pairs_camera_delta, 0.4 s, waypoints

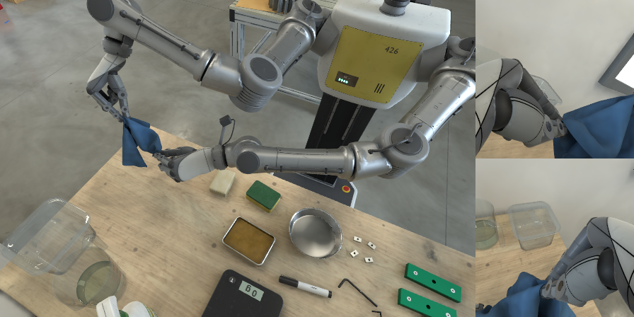R -295 -109 674, 27 80 54, -90 40 -14, 0, tips 17 42 136, 18 56 136, 7 49 67, -11 46 60. L -203 -9 696, -80 -20 56, 56 -55 61, 0, tips 18 -46 135, 18 -57 136, 7 -48 68, -11 -47 60. Camera 759, 1 -60 -80

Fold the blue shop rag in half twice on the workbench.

R: position x=-17 y=+14 z=+2 rotation rx=-4.9 ry=-10.6 rz=-12.5 thumb thumb_x=+5 thumb_y=+39 thumb_z=-19 index index_x=+7 index_y=-35 index_z=-19 middle middle_x=+0 middle_y=-1 middle_z=+1 ring ring_x=+0 ring_y=+0 ring_z=+0 | L: position x=+5 y=-15 z=-41 rotation rx=-2.8 ry=+1.6 rz=-2.4 thumb thumb_x=+5 thumb_y=-35 thumb_z=-17 index index_x=+8 index_y=+35 index_z=-19 middle middle_x=+0 middle_y=+0 middle_z=+0 ring ring_x=+0 ring_y=+0 ring_z=+0
